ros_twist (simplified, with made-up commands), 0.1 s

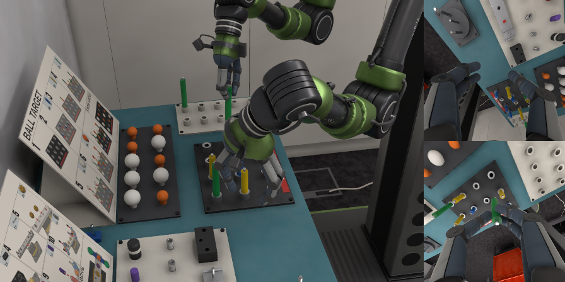R 474 123 191, 0 -1 -100, -45 -89 1, 5, tips 0 -12 144, 12 10 146, -12 11 146. L 489 502 207, 0 0 -100, 84 -54 0, 48, tips 0 33 146, 12 -32 147, -12 -32 147. Base. Camera 616 1215 843, -7 -81 -59, -99 12 -4

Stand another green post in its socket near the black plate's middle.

right_twist: {linear: {x: -0.021, y: 0.069, z: -0.167}, angular: {x: 0.00, y: 0.00, z: 0.00}}
right_gripper: {position: 0.000}
right_thumb: {thumb_x: 0.000, thumb_y: 0.000, thumb_z: 0.000}
right_index: {index_x: 0.000, index_y: 0.000, index_z: 0.000}
right_middle: {middle_x: 0.000, middle_y: 0.000, middle_z: 0.000}
left_twist: {linear: {x: 0.000, y: 0.000, z: 0.000}, angular: {x: 0.00, y: 0.00, z: 0.00}}
left_gripper: {position: 0.048}
left_thumb: {thumb_x: 0.000, thumb_y: 0.000, thumb_z: 0.000}
left_index: {index_x: 0.000, index_y: 0.000, index_z: 0.000}
left_middle: {middle_x: 0.000, middle_y: 0.000, middle_z: 0.000}
cmd_vel: {linear: {x: 0.000, y: 0.000}, angular: {z: 0.00}}
